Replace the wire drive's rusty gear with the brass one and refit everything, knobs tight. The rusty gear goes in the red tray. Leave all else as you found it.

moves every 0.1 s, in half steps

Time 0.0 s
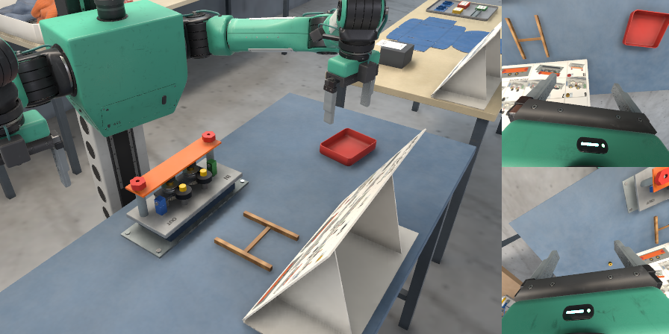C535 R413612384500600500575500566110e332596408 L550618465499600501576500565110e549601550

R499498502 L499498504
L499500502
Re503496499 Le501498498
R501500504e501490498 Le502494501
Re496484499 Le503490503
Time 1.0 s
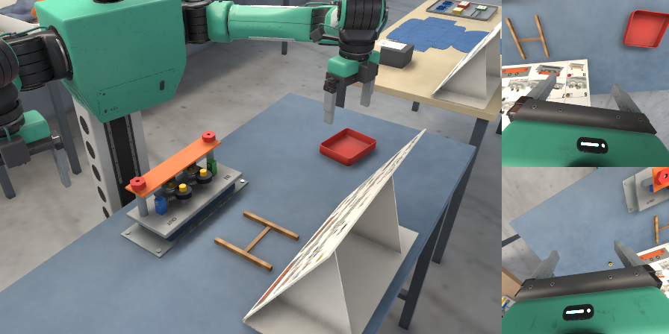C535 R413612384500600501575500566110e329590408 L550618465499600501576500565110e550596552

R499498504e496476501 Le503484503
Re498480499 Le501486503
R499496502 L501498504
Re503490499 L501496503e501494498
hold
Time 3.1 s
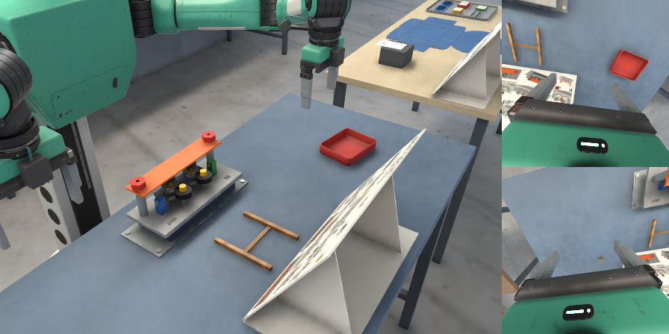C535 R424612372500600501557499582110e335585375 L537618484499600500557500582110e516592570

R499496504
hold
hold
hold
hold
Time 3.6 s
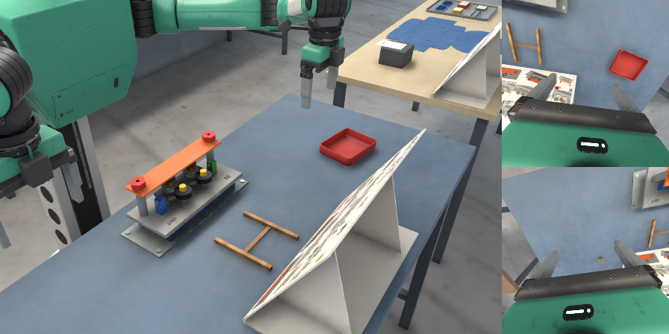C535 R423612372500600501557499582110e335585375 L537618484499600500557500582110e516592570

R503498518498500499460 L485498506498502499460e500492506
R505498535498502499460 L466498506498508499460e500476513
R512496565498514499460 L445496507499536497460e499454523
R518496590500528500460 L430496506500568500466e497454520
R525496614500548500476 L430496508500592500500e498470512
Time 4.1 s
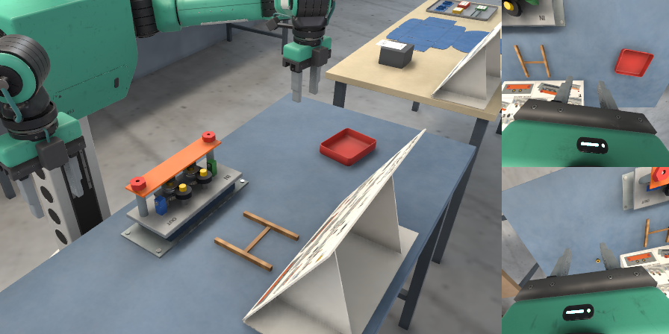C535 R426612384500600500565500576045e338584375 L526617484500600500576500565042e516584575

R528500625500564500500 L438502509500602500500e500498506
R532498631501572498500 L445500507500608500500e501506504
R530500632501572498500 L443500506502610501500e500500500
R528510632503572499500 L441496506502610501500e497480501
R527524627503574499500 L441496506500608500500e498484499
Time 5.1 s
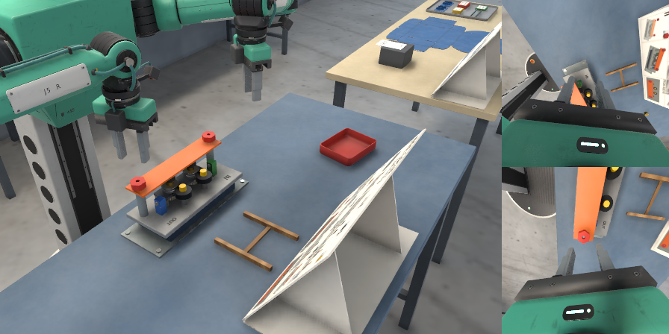C535 R438632439499600499595500469042e369582378 L496618487500600500530500405042e516583576

R497540508501508498500 L441502506500608500500e497484491
R499518504 L443504506500608500500e499498489
R499510502 L443510506500610500500e501514484
L448518506500610500500e502522482
L450524504500608500500e502522482
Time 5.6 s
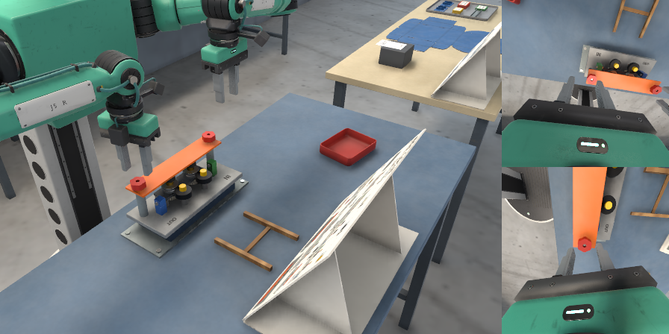C535 R438638440500600500594500466042e370585377 L482620488500600500436500423042e516583573

L454532504500608500500
L458538505500608500500
L465554503500600500500
L473564504500584500500
L484554503500552500500
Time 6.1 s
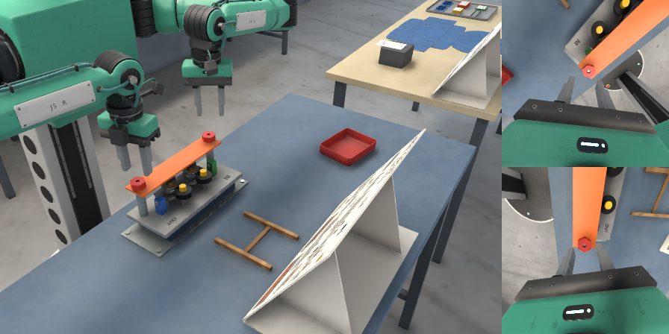C535 R438638440500600500594500466042e370585377 L472633489500600500400500504042e516593569

L493534502500520500500
L497518501
L497510501500500500500
hold
L499500502
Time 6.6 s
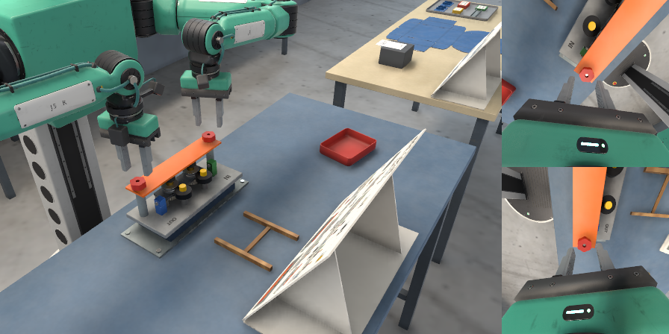C535 R438638440500600500594500466042e370585377 L471638489500600500401500513042e516596569

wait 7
R497498503 L497498503
hold
hold
L497498501
hold
hold
R496506501 L496506499
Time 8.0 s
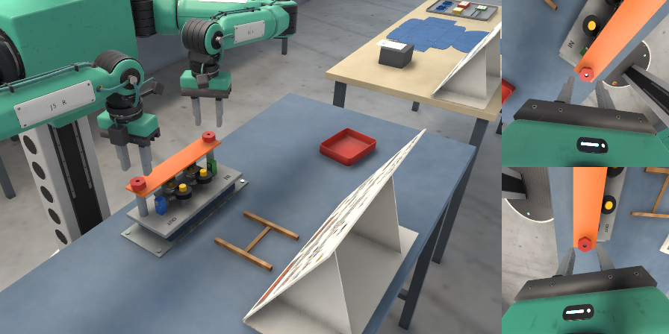C535 R438638440500600500594500466042e370585377 L471638489500600500401500513042e516596569

R494518498 L493518496
R494532498 L493534496e499512496
R496540499 L496542499
R499536502 L497536501
R499524502 L499526502
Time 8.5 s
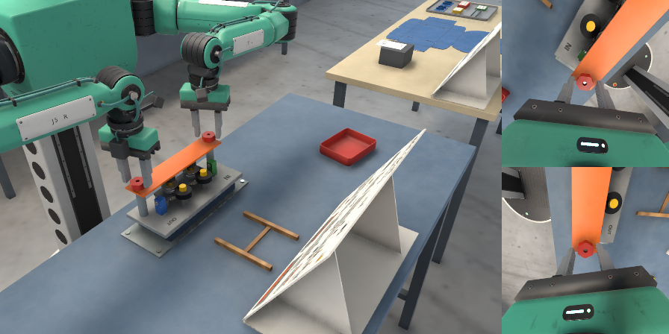C535 R437647439500600500594500466042e369589377 L470646488499600500401499513042e516600569

R499510502
L499502502
hold
R497498501500500500477 L497498501501500498478
hold
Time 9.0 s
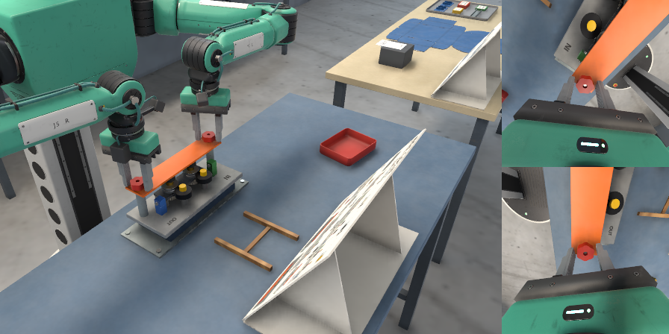C535 R437648439500600500594500466032e369589377 L470648488500600500401500513036e516600569

R499498502
hold
hold
hold
R499498502500454500500 L497498501499454502500
R499498502499408502500 L497498501497408501500
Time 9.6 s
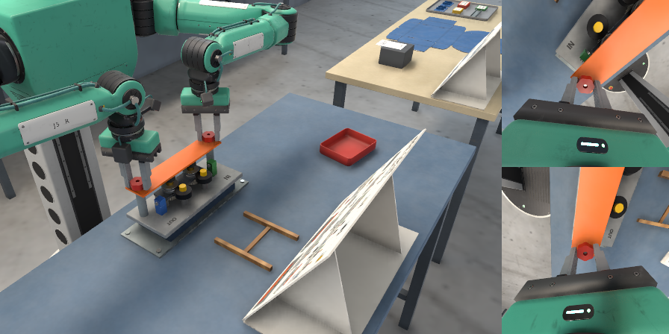C535 R438648439500600500599500487031e369590377 L471648488500600500400500491032e516600568

R499498502499386502500e504500501 L497498501497386501500
R499498502499386502500 L497498501497386501500e500500500
R499498502499386502500 L497498501497386501500
R497498501497386501500 L497498501497386501500
R499498502497384501500 L497498501497386501500
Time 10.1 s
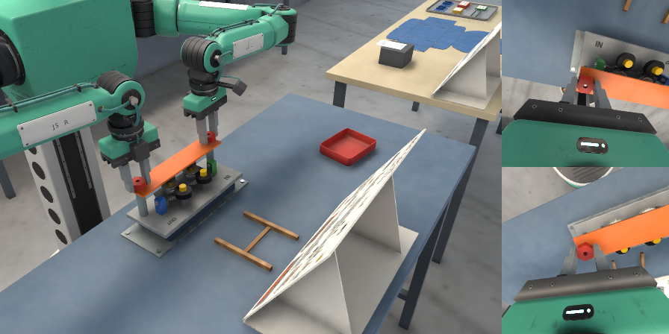C535 R438648439501600501561499579031e369591377 L470648488500600501457501410032e516601568

R499498502497384501500e506496502 L497498501497386501500
R499498502497386501500 L497498501497384501500
R499498502497386501500 L497498501497384501500e501500504
R499498502496386501500 L497498501498386499500
R499498502496386501500 L497498501498386499500
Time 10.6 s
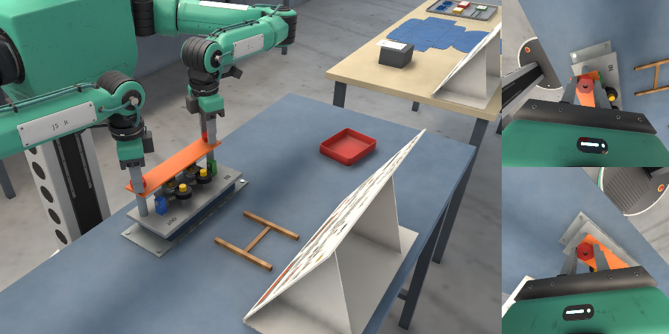C535 R438648439500600501463499593031e369590377 L470648488500600501557501418032e516602568

R499498502496386501500 L497498503496386499500
R499498502496384499500 L497498503496386499500e501504504
R499498502496384499500 L497498503498386499500
R499498502496386499500 L497498503498384499500
R499498502496386499500e504498501 L497498503498384499500e500500500
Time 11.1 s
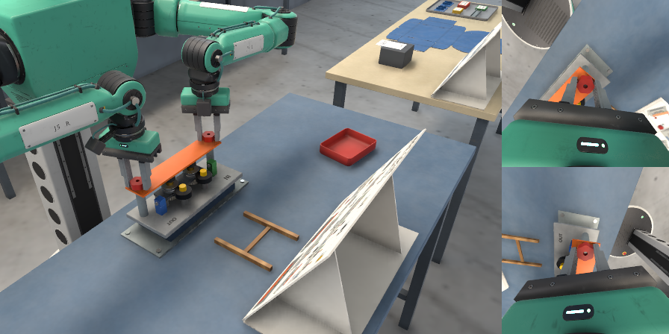C535 R438648439499600501401499514031e369592377 L471648487500600500600500508032e516603568

R499498502498386499500 L497498503498386499500
R499498502498384499500 L497498503498386499500
R499498502498384499500e504500501 L497498503498386499500
R499498502498386499500 L497498503498386499500
R499498502498386499500 L497498503498386499500
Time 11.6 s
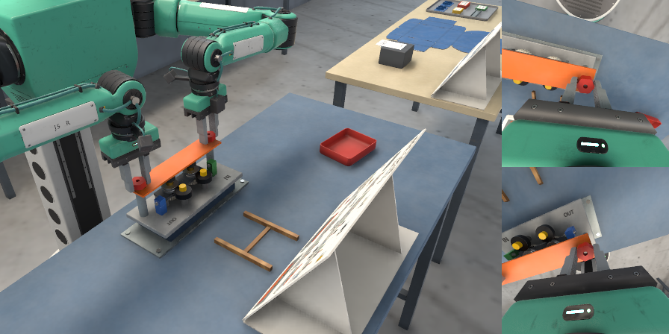C535 R438648439499600500438500421031e369592377 L471648488500600500543500590032e516603568

R499498502498386499500 L497498503497386501500e499504502
R499498502498386499500 L497498503497386501500
R499498502498386499500e502498501 L497498503497386501500
R499498502498392499514 L497498503497392501514
R499498502498430499508 L495498503498432499507
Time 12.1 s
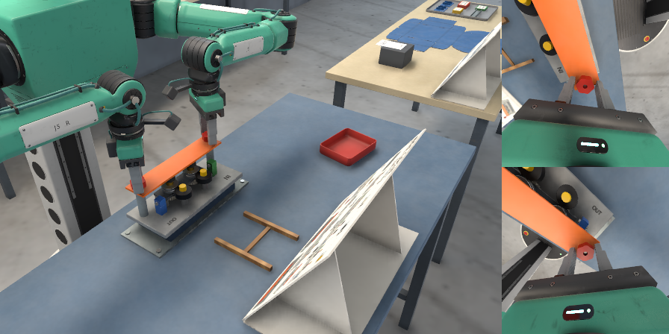C535 R438648439500600500532500405044e369592377 L470648488500600501449499586046e516605568

L497498501498474499500
hold
hold
R497498501500500500500
hold
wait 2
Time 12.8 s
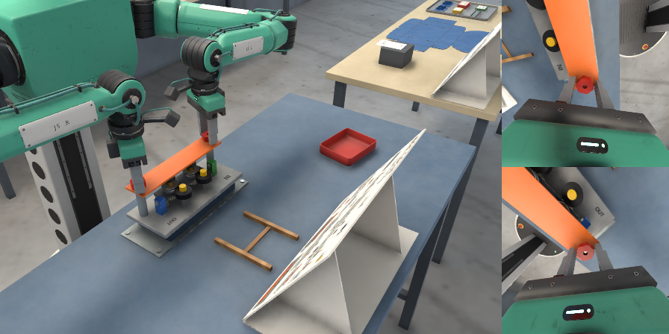C535 R437648439500600500536500407039e369592377 L470648488500600500445500583039e516605568

R499498502500544500500 L499498502500544500500e500490500
R499498502500588500500 L499498502500588500500
R499500502501608498500 L497498501500608500500
R497500501501608498500e498500499 L497500501500608500500
R497498501500608500500 L497500501501608498500
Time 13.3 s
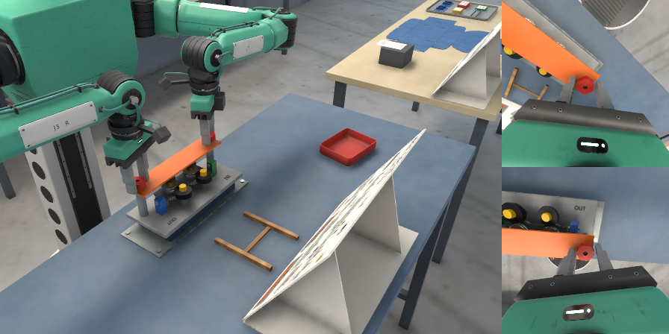C535 R437648439500600500458500409039e369592377 L470648488500600500521500598039e516604568

R499498502500608500500 L499498502501610498500
R499498502500608500500e504498501 L499498502502610501500
R499498502501610498500 L499498502502610501500
R499498502501610498500 L497500501500608500500e500496500
R497498501500608500500 L497498501500608500500
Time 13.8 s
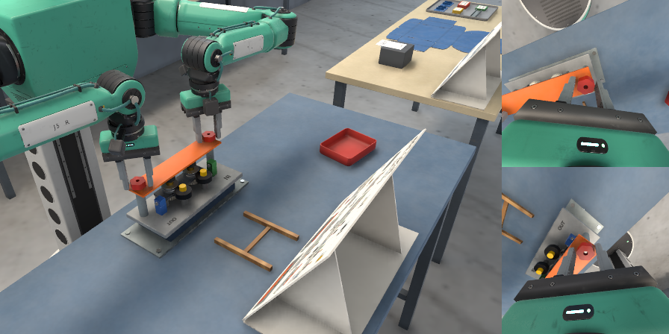C535 R438648439500600500401500485039e369592377 L470648488500600500594500535039e516603568

R497498501500608500500e502494501 L499498502501610498500
R499500502500608500500 L499498502501610498500
R499498502500608500500 L499498502500610500500e499494497
R499496502500608500500 L499498502500608500500
R497498503501608498500 L499498502501608498500
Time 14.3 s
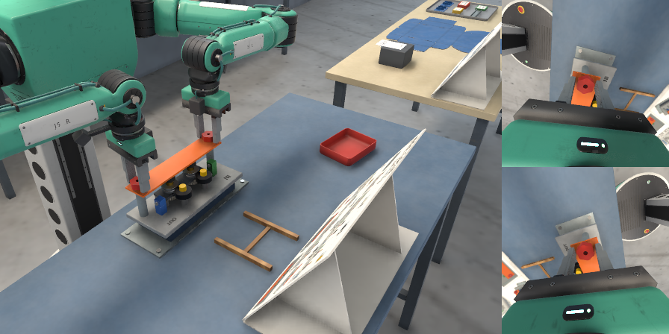C535 R438648439500600500433500574039e369591377 L470648488500600500580500440039e516602569

R497500503501610498500 L497500503501610498500
R497498501501610498500e503496503 L497498501500610500500
R500498500500608500500 L497498501500608500500e499496497
R499498502500608500500 L499498502501608498500
R499498502501608498500 L499498502501610498500
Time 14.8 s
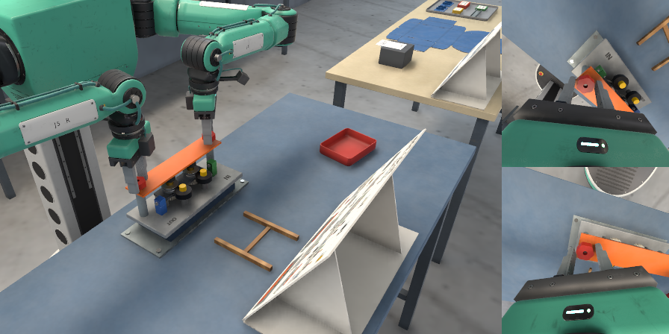C535 R438648439500600500526500597039e369590377 L470648488500600500493500400039e516601568

R497500501501608498500 L499500502502610501500
R497498501501608498500e500498500 L499498502502608501500
R497498501501608498500 L497498501500608500500
R499498502501610498500 L497498501500610500500
R499500502502610501500e502498501 L497500501500610500500e500494500
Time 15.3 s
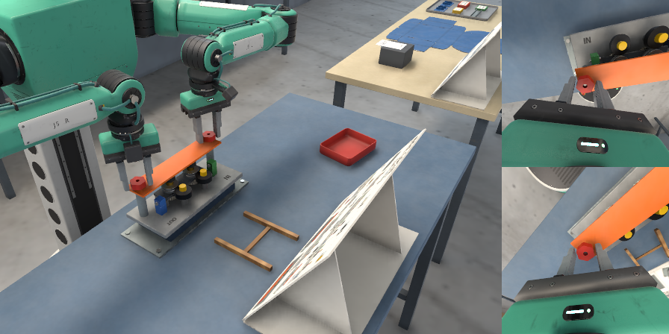C535 R438648439500600500595500531039e369590377 L470648488500600500413500452039e516602568

R499498502502600501500 L499500502500602500500
R499498502501564498500 L499498502500564500500
L499498502498524499500
R497498501500504500500 L497498501
R497498501500500500481 L497498501500500500481
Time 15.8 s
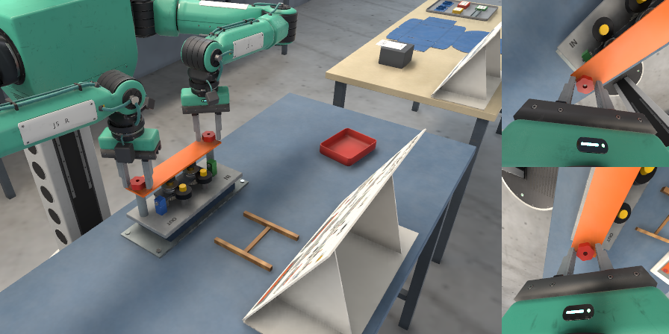C535 R437648439500600500600500493039e369590377 L470648488500600500401500488039e516601569

hold
L499498502
hold
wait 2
R499498502500454500500 L497498501500454500500
R499498502499410502500 L497498501500410500500
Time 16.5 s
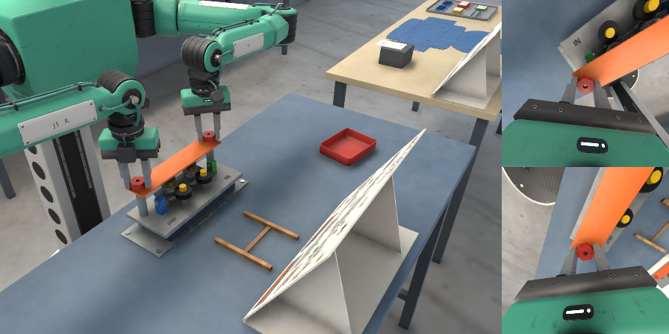C535 R438648439500600500599500514032e369590377 L471648488500600500406500467031e516601568

R499498502497390501500e506498502 L497498501498390499500
R499498502497388501500 L497498501498388499500e501500503
R499498502497388501500 L497498501497386501500
R499498502499388502500 L497498501499388502500
R499498502497388501500 L497498501499388502500
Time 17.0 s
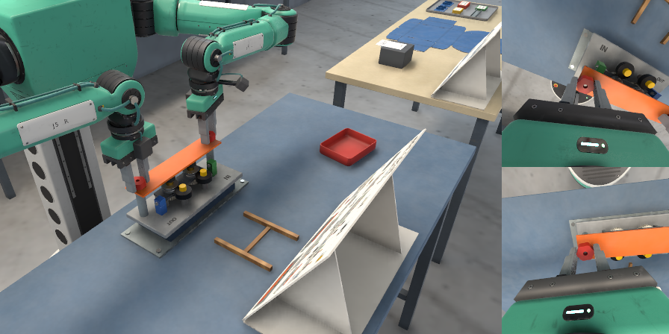C535 R438648439500600501540499592032e369590377 L471648488500600500478500402031e516601568

R499498502497388501500 L497498501497388501500e499500497
R499498502497388501500e506498502 L497498501498388499500
R499498502497388501500 L497498501498388499500
R499498502497388501500 L497498503497388501500
R499498502497388501500 L497498503497388501500
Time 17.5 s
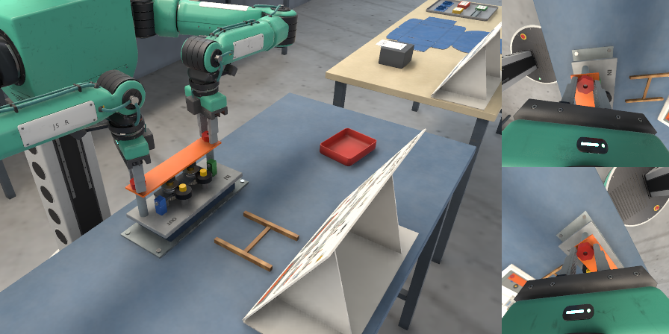C535 R438648439500600501443499582032e369591377 L471648488500600501572501430031e516602568

R499498502496388499500e504498501 L497498503498388499500
R499498502498388499500 L497498503498388499500
R499498502498388499500 L497498503496388499500e499500502
R499498502498388499500 L497498503496388499500
R499498502498388499500 L497498503498388499500
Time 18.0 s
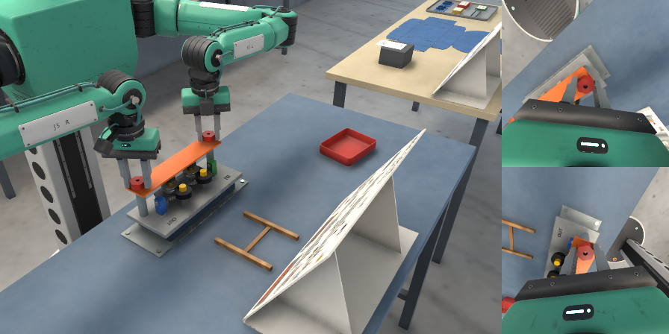C535 R438648439499600501400500494032e369591377 L471648488500600500597500525031e516603568

R499498502498388499500 L497498503498388499500
R499498502498388499500 L497498503498388499500e499500497
R499498502498388499500 L497498503500388500500
R499498502498388499500e504500501 L497498503500388500500
R499498502498388499500 L497498503498390499500
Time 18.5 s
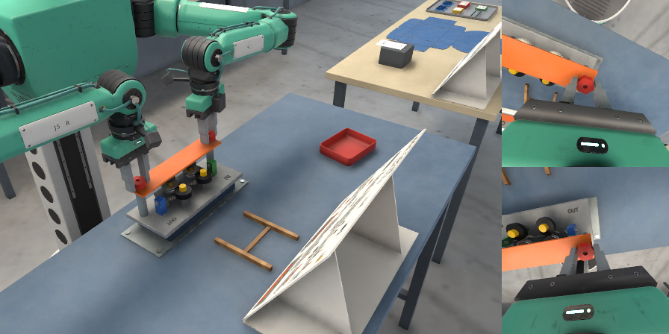C535 R438647439499600501453500412032e369592377 L471648488500600500529500596031e516603568

R499498502498388499500 L497498503498390499500
R499498502498388499500e502498501 L497498503498388499500e500502500
R499498502498388499500 L497498503497388501500
R499498502498396499514 L497498503497396501514
R499498502498432499507 L497498503497432501508
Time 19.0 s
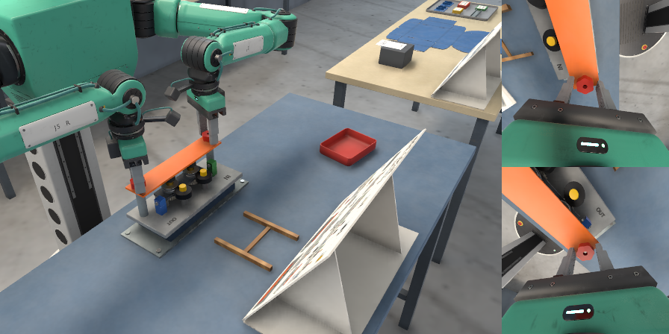C535 R438647439500600500546501411046e369593377 L470647488500600501439499579045e516604568

L497498501498474499500
hold
hold
hold
R497498501500546500500 L499498502500546500500
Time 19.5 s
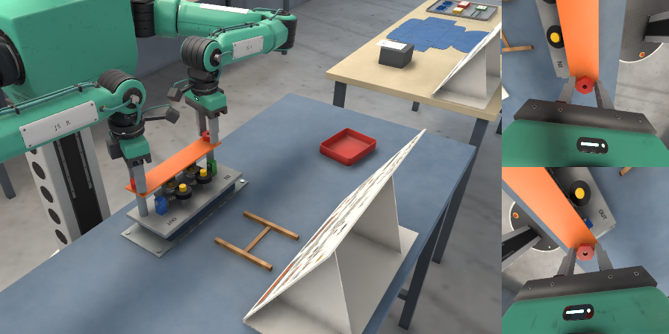C535 R438647439500600500547500412039e369593377 L470647488500600500437500578039e516605568

R497498501501590498500e500496500 L499498502500590500500e501494503
R499498502501610498500 L499498502500610500500
R499498502501612498500 L497498501500612500500
R497500501500612500500e504500501 L497500501501612498500
R497498501500612500500 L499500502501612498500
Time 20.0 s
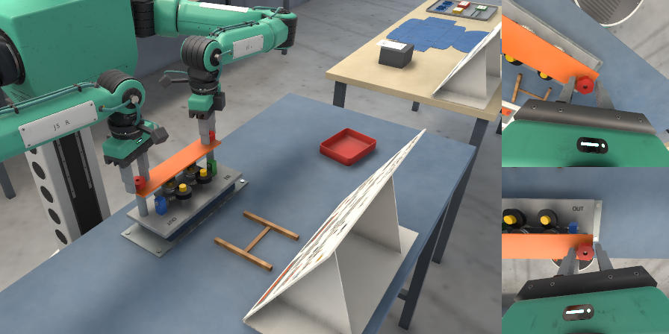C535 R437647439500600500452500413039e369592377 L470647488500600500531500595039e516604568

R499498502500612500500e504494501 L499498502503612499500
R499500502501612498500 L499500502502612501500
R499498502501612498500 L497498501500612500500
R497498501500612500500e502496501 L497498501500612500500
R497498501500612500500 L497498501501612498500e499492496
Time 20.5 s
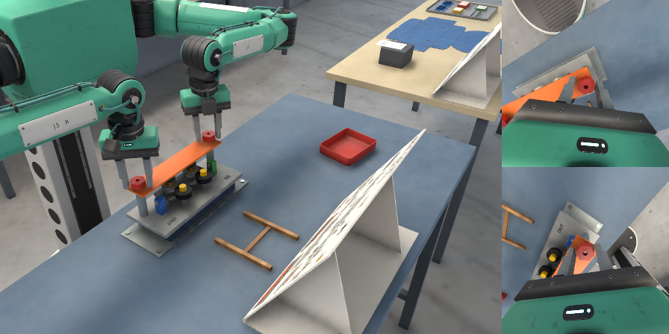C535 R437648439500600500400500496039e369591377 L470648488500600500597500523039e516603568

R499498502500612500500 L499498502501610498500
R499498502501612498500 L499498502500612500500
R499498502501610498500 L499500502502612501500
R497498501500610500500e502498501 L499498502501612498500
R497498501500612500500 L497498501501612498500
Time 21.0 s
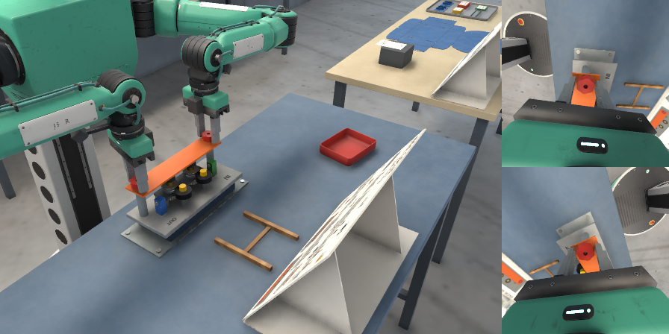C535 R437648439500600500444500583039e369591377 L470648488500600500570500429039e516603568

R499498504501612498500 L499498502501612498500e500494500
R499498504501612498500 L499498502500612500500
R497500501500612500500 L499498502500612500500
R497500501500612500500e502496501 L497500501500612500500
R499498502501612498500 L497498501501610498500e502494501
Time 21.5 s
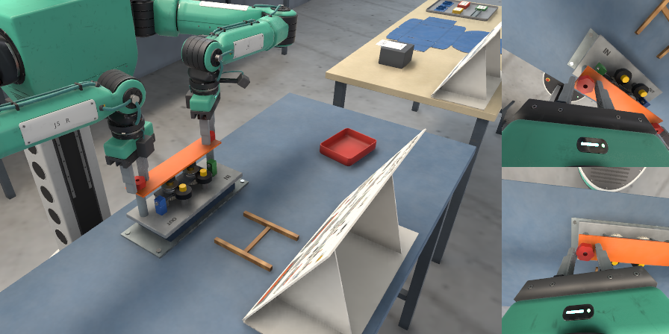C535 R437648439500600499541501591039e370590377 L470648488500600500476500403039e516602569

R499496502501612498500 L499498502501610498500
R497498501501612498500 L499496502501612498500
R497500501501612498500 L497500501502612501500
R499498502501612498500e502500501 L497500501502612501500
R499498502501604498500 L499498502500604500500
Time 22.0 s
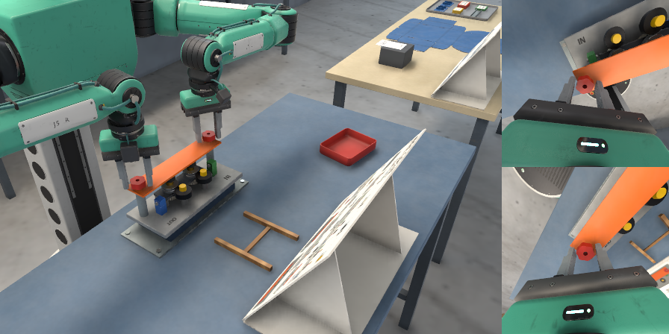C535 R438647439500600500599500513039e369590377 L470648488500600500405500469039e516601568

R499498502500566500500 L499498502498566499500
L497498503500526500500
R499498502500504500500
R497498501501500498481 L499498502500500500480
hold
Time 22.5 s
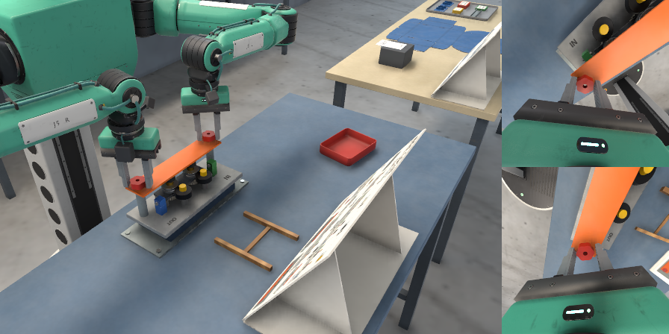C535 R438647439500600500600500493033e369590377 L471647488500600500401500489032e516601568

hold
hold
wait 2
R499498502500454500500e502498501 L497498501500454500500
R499498502499410502500 L497498501500408500500
R499498502499390502500 L497498501498390499500e501500503
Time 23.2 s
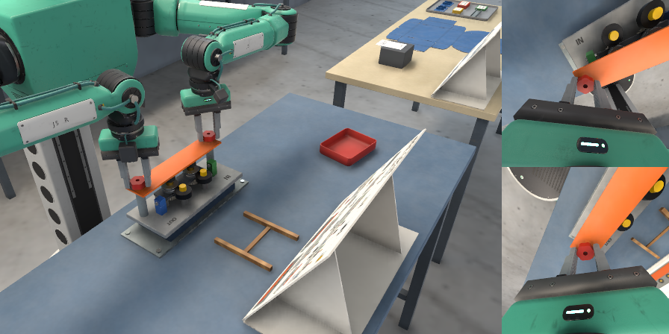C535 R438647439500600500597500524032e369589377 L471647488500600500409500458031e516601568

R499498502499388502500 L497498501498390499500
R499498502497388501500 L497498501498388499500
R499498502497388501500e506502502 L497498501497388501500
R499498502497388501500 L497498501497388501500e499500497
R499498502497388501500 L497498501498388499500
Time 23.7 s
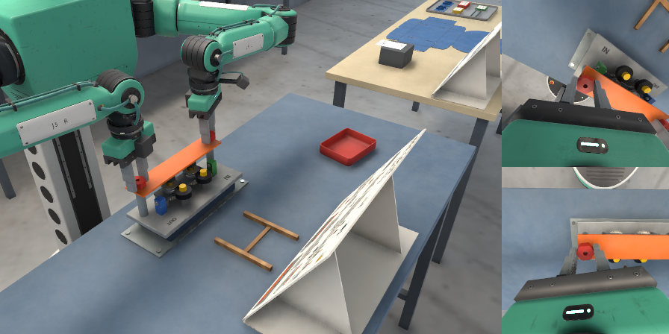C535 R438647439501600501530499595032e369590377 L470647488500600501488501401031e516601568

R499498502497388501500e506498502 L497498501498388499500
R499498502497388501500 L497498501498388499500
R499498502497388501500 L499498502496388499500
R499498502496388501500 L499498504496388499500
R499498502496388501500e504500499 L499498504498388499500e498500499
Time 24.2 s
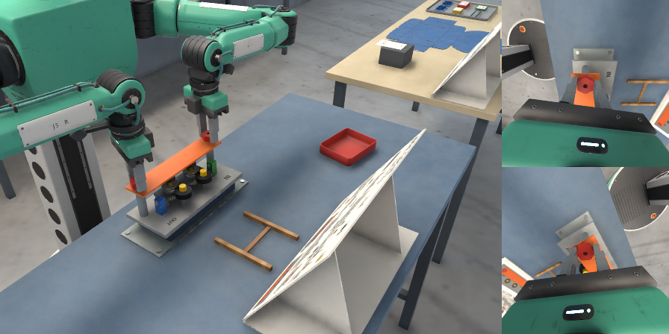C535 R438647439500600501435499576032e369591377 L470647487500600501578501438031e516602568

R499498502498388499500 L497498503498388499500
R499498502498388499500 L497498503498388499500
R499498502498388499500e504502501 L497498503498388499500
R499498502498388499500 L497498503498388499500
R499498502498388499500 L497498503498388499500e500500500
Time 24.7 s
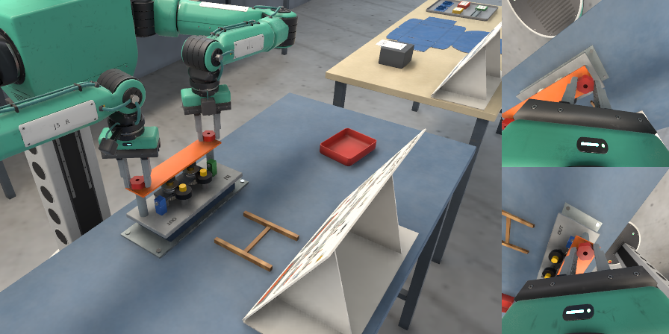C535 R438647439500600500401500484032e369591377 L471647487500600500594500534031e516603568

R499498502498388499500e502500501 L497498503498388499500
R499498502498388499500 L497498503498388499500
R499498502498388499500 L497498503498388499500
R499498502498388499500 L497498503498388499500
R499498502498388499500e502500501 L497498503498388499500e500498500
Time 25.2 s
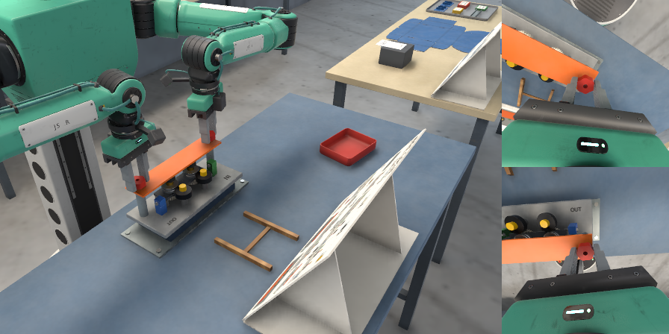C535 R438647439500600500462500407032e369592377 L471647488500600500520500598031e516604568

R499498502498388499500 L495498503498388499500
R499498502498388499500 L495498503498388499500
R497498501497396501515 L495498503498396499515
R497498501498434499507e502500501 L495498503498434499508
R499498502498474499500 L497498501498474499500
